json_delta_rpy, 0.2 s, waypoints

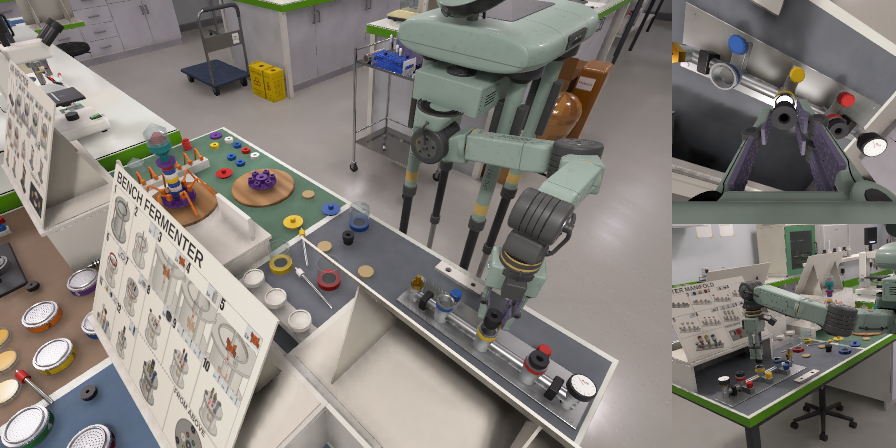R 592 395 122, 0 0 -100, -42 91 0, 31. Base. Camera 1098 486 729, -52 -54 -66, -71 70 -2

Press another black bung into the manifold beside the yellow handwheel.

{"arm": {"position": {"x": -1.1, "y": 0.9, "z": -8.0}, "rotation": {"roll": 0.3, "pitch": 0.1, "yaw": -0.1}, "grip": 0.17}}
